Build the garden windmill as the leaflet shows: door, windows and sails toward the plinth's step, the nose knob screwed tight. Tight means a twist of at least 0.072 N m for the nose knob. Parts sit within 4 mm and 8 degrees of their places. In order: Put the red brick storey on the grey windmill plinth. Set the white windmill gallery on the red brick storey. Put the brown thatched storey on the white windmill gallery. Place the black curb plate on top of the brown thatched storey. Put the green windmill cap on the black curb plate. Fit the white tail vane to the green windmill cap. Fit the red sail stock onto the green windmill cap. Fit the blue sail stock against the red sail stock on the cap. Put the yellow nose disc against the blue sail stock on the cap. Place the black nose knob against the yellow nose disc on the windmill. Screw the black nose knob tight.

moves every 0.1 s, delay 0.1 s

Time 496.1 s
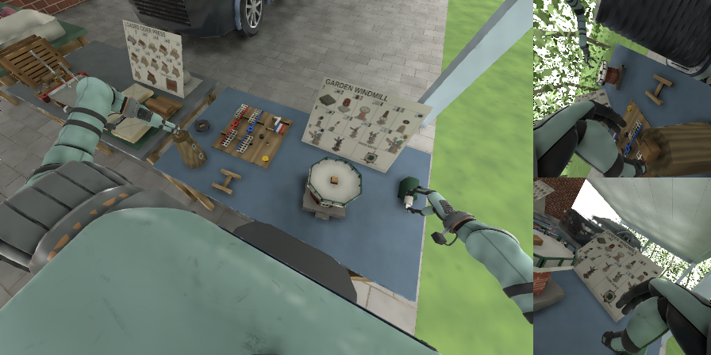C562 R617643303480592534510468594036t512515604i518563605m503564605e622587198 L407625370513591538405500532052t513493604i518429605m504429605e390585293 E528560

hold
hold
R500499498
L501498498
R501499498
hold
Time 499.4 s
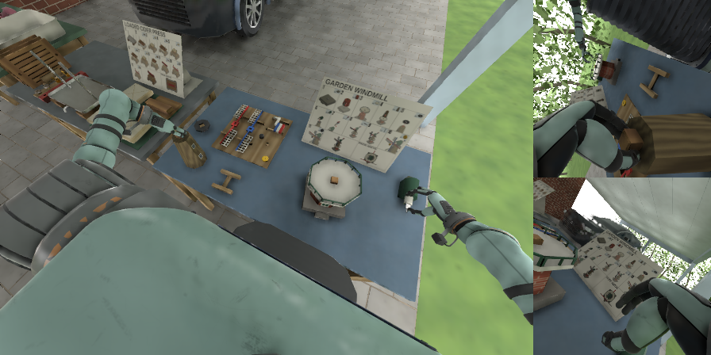C562 R617643302480592534510468594036t512515604i518563605m503564605e621587198 L409638376513592538405501530022t513480604i518445606m504445606e396591299 E528560

L499499499t500496499i500506498m500502499
Lt501486496i499513496m500507498
Lt502477491i499520493m500511496
L500497499t503474489i499520492m500510496
L500495499m501510496
L500492499t503474490i500520493
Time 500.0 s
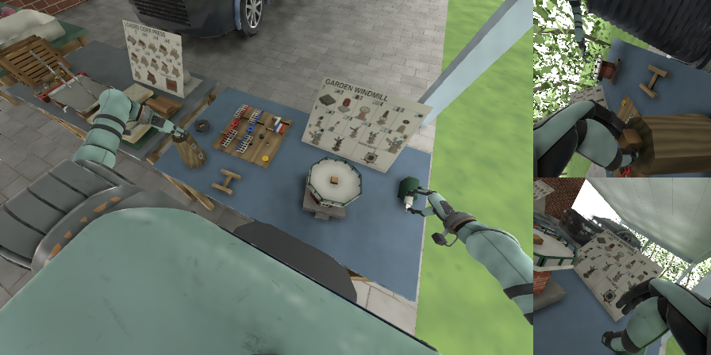C562 R617643302480592534510468594036t512515604i518563605m503564605e622587198 L409638376513592538405501530019t513477604i517446605m503446605e396591299 E528560

L500487499t502474490
L500484498
L500483498
L500485498
L500489499
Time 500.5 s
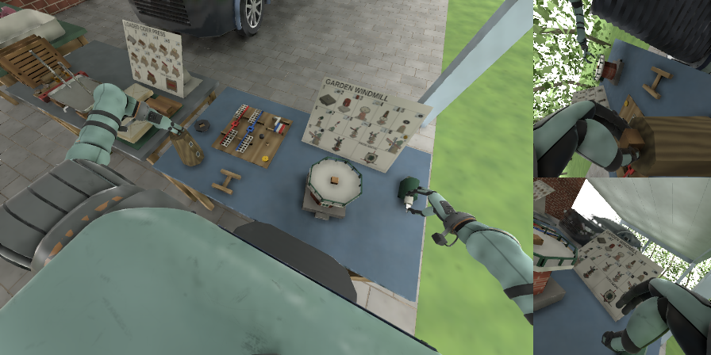C562 R617643302480592534510468594036t512515604i518563605m503564605e622586198 L409633376513592538405500530018t513478604i521448606m504446605e394588298 E528560

L500492499
hold
hold
hold
hold
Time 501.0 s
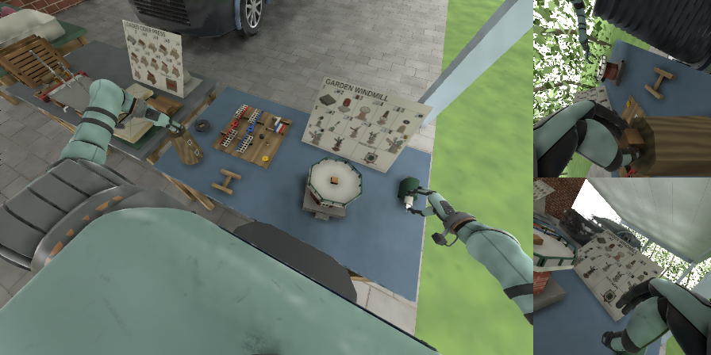C562 R617643302480592533510468594036t512515604i518563605m503564605e622586198 L409630376513592538405501530018t513478604i521448606m504446605e394587298 E528560

L505495497500501500500
L512493494500502500500t503473489
L521488491500504500500
L530483488500507500500
L539480485500508500500
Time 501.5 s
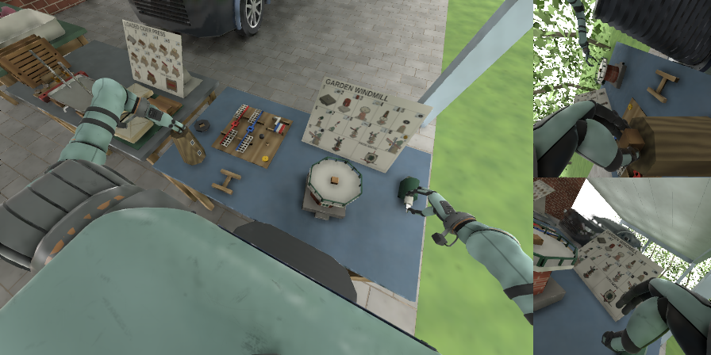C562 R617643302480592533510468594036t512515604i518563605m503564605e622586198 L412629374514592538405501533018t513478604i521448606m504446605e393587297 E528560

L544479482499509500500e499501498
L546478482499510499500
L546479483500510499500
R500498499 L545479484500510499500
L545479484499510499500
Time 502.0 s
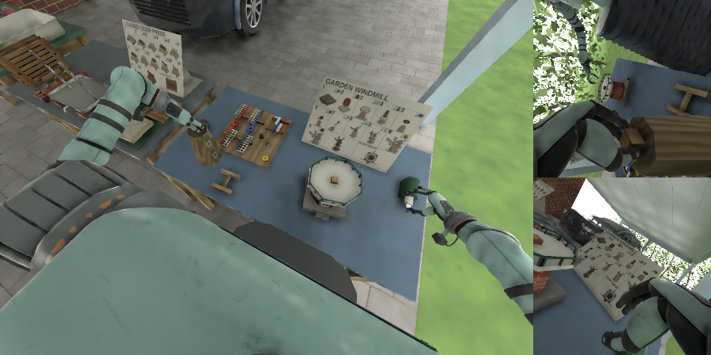C562 R617643302480592533510468594036t512515604i518563605m503564605e622586198 L438618366519592534413500549018t514478604i521448606m504446605e392587296 E528560

L546479484499510499500
L546478484500509499500t504473489i496519492m500509497
L546477483500509499500e512497520
L546477482499510499500e515497523
L545477483499510499500e518496526
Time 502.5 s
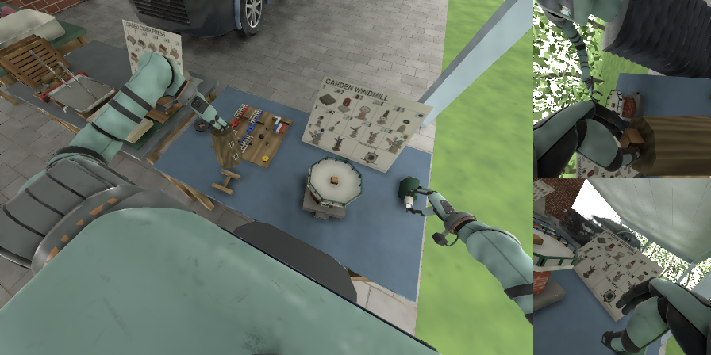C562 R617643302480592533510468594036t512515604i518563605m503564605e622586198 L463608357526592530423501564018t514477604i519447606m504446605e396584305 E528560

L545477483500510499500
L545477484500510499500
L545479484499511499500
L546480483499513499500
L547481483500514499500e541498529
